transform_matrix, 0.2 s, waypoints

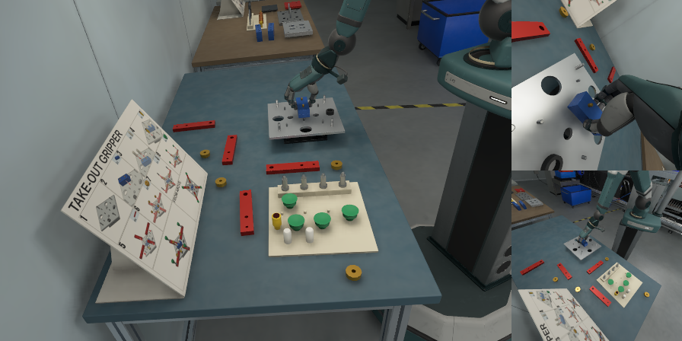R 421 -340 102, -11 -26 -96, 93 -38 -1, 30, tips 15 23 124, 21 68 125, 4 69 125. Base. Camera 897 614 642, -23 -77 -59, -92 37 -11
matrix: 0.359 0.926 -0.114 0.421 0.888 -0.377 -0.263 -0.340 -0.286 -0.007 -0.958 0.102; gripper: 0.030; thumb: 0.015 0.023 0.124; index: 0.021 0.068 0.125; middle: 0.004 0.069 0.125
base: 0.000 0.000 0.000

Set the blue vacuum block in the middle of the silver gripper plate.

matrix: 0.370 0.922 -0.110 0.421 0.885 -0.386 -0.259 -0.339 -0.282 -0.001 -0.959 0.101; gripper: 0.016; thumb: 0.017 0.048 0.116; index: 0.020 0.052 0.120; middle: 0.004 0.059 0.122
